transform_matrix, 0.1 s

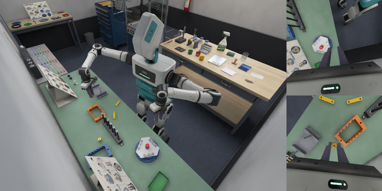R 453 -359 993, 0 0 -100, 89 46 0, 24. L 355 294 1113, 0 0 -100, -97 26 0, 28. Base. Camera 874 599 1935, -54 -45 -71, -64 76 0
right matrix: -0.460 0.888 -0.002 0.453 0.888 0.460 0.004 -0.359 0.004 0.000 -1.000 0.993; gripper: 0.024
left matrix: -0.258 -0.966 0.002 0.355 -0.966 0.258 0.002 0.294 -0.003 -0.002 -1.000 1.113; gripper: 0.028
base: 0.000 0.000 0.000

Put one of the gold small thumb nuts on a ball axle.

right matrix: -0.456 0.890 -0.001 0.453 0.890 0.456 0.004 -0.359 0.004 0.001 -1.000 0.993; gripper: 0.000
left matrix: -0.258 -0.966 0.002 0.355 -0.966 0.258 0.002 0.294 -0.002 -0.002 -1.000 1.112
base: 0.000 0.000 0.003
